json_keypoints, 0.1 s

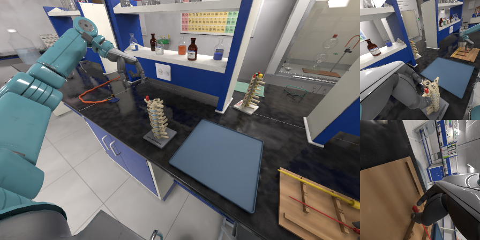R 403 -450 32, 9 49 -87, -98 18 0, 12, tips 15 28 124, 15 66 126, 6 43 74. L 501 398 327, -27 -38 -88, -82 57 0, 29, tips 15 -16 125, 15 -77 126, 7 -43 74. Base. Head 23 40. Camera 129 34 526, 71 30 -64, 40 -92 0
{"right": {"points": [392.9, -508.3, 136.1, 418.9, -452.4, 31.9, 387.9, -446.8, 31.9], "thumb": [14.9, 28.1, 124.3], "index": [15.5, 65.8, 125.6], "middle": [6.2, 43.4, 74.1]}, "left": {"points": [533.6, 443.9, 432.9, 481.3, 411.7, 327.0, 521.2, 383.8, 326.9], "thumb": [14.9, -16.4, 124.7], "index": [15.3, -77.0, 125.7], "middle": [6.5, -43.3, 74.0]}, "base": [0.0, 0.0, 0.000], "head": [0.407, 0.693]}

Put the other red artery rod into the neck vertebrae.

{"right": {"points": [394.2, -508.8, 134.1, 416.7, -452.2, 29.9, 392.8, -448.0, 29.9], "thumb": [14.9, 33.1, 124.3], "index": [15.5, 60.8, 125.6], "middle": [6.1, 43.5, 74.3]}, "left": {"points": [533.6, 443.6, 432.5, 481.1, 411.5, 326.6, 521.2, 383.5, 326.5], "thumb": [15.2, -16.6, 124.7], "index": [15.3, -77.4, 125.7], "middle": [6.6, -43.7, 73.3]}}
